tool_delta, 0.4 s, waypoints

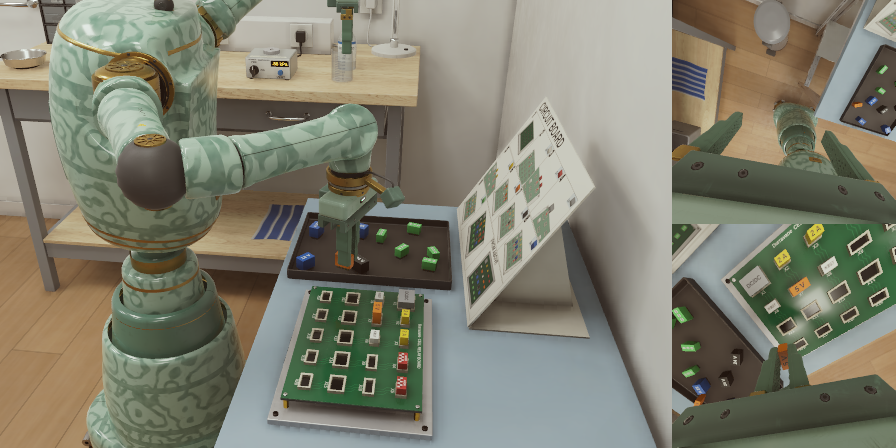R 21 544 894, 0 100 0, -48 0 -88, 12. L 27 337 1475, 0 100 0, -4 0 -100, 110. Base. Camera 654, 0 48 88, 100 0 0

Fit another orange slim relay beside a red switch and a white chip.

R565580504500500566488 L500500500 B500500500
